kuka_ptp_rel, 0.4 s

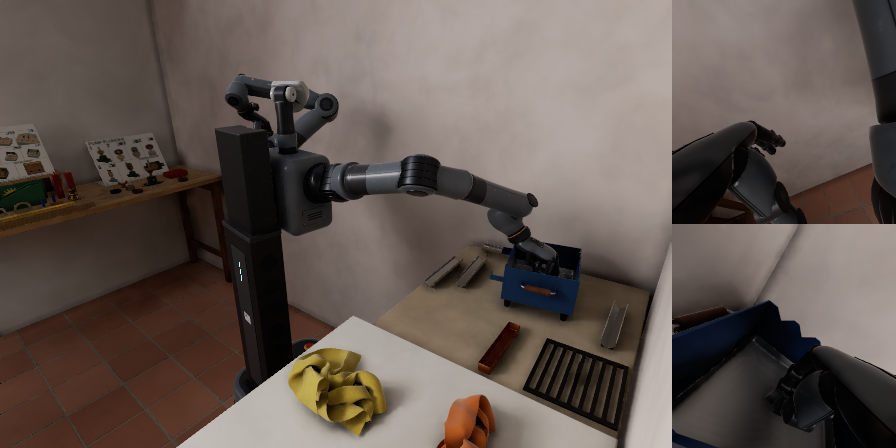R joints 60 106 -86 80 -113 48 -102, 476 -681 828, 4 -8 -100, 35 -93 9, 0, tips 17 39 122, 24 55 125, 6 56 124, -14 43 57. L joints 124 7 53 136 -119 -115 -104, 143 354 1155, 0 1 -100, -92 -38 0, 96, tips 17 13 122, 29 -106 123, 6 -107 125, -18 -107 121. Torso joints 554. Base. Camera -605 -1108 1424, 56 74 -37, 79 -62 -4

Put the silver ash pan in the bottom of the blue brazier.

R: PTP_REL {A1 7.63, A2 -1.17, A3 -9.76, A4 -0.69, A5 -0.47, A6 -1.69, A7 1.70}
L: PTP_REL {A1 -0.03, A2 -0.06, A3 -0.06, A4 0.04, A5 -0.04, A6 -0.03, A7 0.00}
